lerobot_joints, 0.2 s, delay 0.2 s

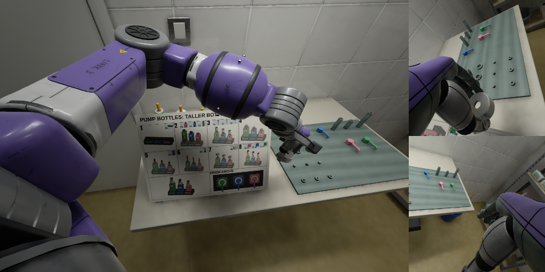R joints 95 84 -39 109 -96 89 -157, 438 -399 409, 0 0 -100, 100 0 0, 96, tips 15 -12 123, 21 106 124, 4 106 125, -13 107 122. L joints 114 34 -105 109 51 -60 71, 519 35 177, 0 0 -100, -95 32 0, 36, tips 15 -21 124, 24 -72 125, 7 -71 125, -11 -43 56. Torso joints 469. Base. Head 37 46. Camera 132 50 559, 56 42 -72, 60 -80 0
{"right_j1.pos": 94.8, "right_j2.pos": 83.7, "right_j3.pos": -39.4, "right_j4.pos": 109.2, "right_j5.pos": -95.7, "right_j6.pos": 88.9, "right_j7.pos": -156.9, "right_grip.pos": 100, "right_thumb_x.pos": 15.0, "right_thumb_y.pos": -12.0, "right_thumb_z.pos": 123.1, "right_index_x.pos": 21.1, "right_index_y.pos": 105.7, "right_index_z.pos": 124.2, "right_middle_x.pos": 4.0, "right_middle_y.pos": 106.2, "right_middle_z.pos": 125.3, "right_ring_x.pos": -12.5, "right_ring_y.pos": 106.7, "right_ring_z.pos": 121.6, "left_j1.pos": 113.6, "left_j2.pos": 34.2, "left_j3.pos": -104.9, "left_j4.pos": 109.3, "left_j5.pos": 51.5, "left_j6.pos": -59.5, "left_j7.pos": 70.7, "left_grip.pos": 37, "left_thumb_x.pos": 15.4, "left_thumb_y.pos": -20.9, "left_thumb_z.pos": 124.2, "left_index_x.pos": 23.8, "left_index_y.pos": -71.7, "left_index_z.pos": 125.3, "left_middle_x.pos": 6.5, "left_middle_y.pos": -71.4, "left_middle_z.pos": 124.9, "left_ring_x.pos": -10.8, "left_ring_y.pos": -42.9, "left_ring_z.pos": 55.9, "t1.pos": 468.8, "forward.pos": 0.0, "left.pos": 0.0, "turn_left.pos": 0.0, "pan.pos": 37.1, "tilt.pos": 45.7}

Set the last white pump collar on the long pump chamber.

{"right_j1.pos": 94.7, "right_j2.pos": 83.6, "right_j3.pos": -39.5, "right_j4.pos": 108.8, "right_j5.pos": -95.8, "right_j6.pos": 88.8, "right_j7.pos": -157.2, "right_grip.pos": 100, "right_thumb_x.pos": 14.9, "right_thumb_y.pos": -11.9, "right_thumb_z.pos": 123.1, "right_index_x.pos": 21.1, "right_index_y.pos": 105.6, "right_index_z.pos": 124.2, "right_middle_x.pos": 3.9, "right_middle_y.pos": 106.2, "right_middle_z.pos": 125.3, "right_ring_x.pos": -12.6, "right_ring_y.pos": 106.7, "right_ring_z.pos": 121.6, "left_j1.pos": 113.6, "left_j2.pos": 33.9, "left_j3.pos": -104.9, "left_j4.pos": 108.9, "left_j5.pos": 51.7, "left_j6.pos": -59.5, "left_j7.pos": 70.6, "left_grip.pos": 22, "left_thumb_x.pos": 16.9, "left_thumb_y.pos": -35.9, "left_thumb_z.pos": 121.2, "left_index_x.pos": 22.8, "left_index_y.pos": -63.9, "left_index_z.pos": 123.9, "left_middle_x.pos": 6.4, "left_middle_y.pos": -64.8, "left_middle_z.pos": 123.0, "left_ring_x.pos": -10.8, "left_ring_y.pos": -42.9, "left_ring_z.pos": 55.8, "t1.pos": 468.8, "forward.pos": -15.0, "left.pos": 15.1, "turn_left.pos": 0.0, "pan.pos": 37.1, "tilt.pos": 45.6}
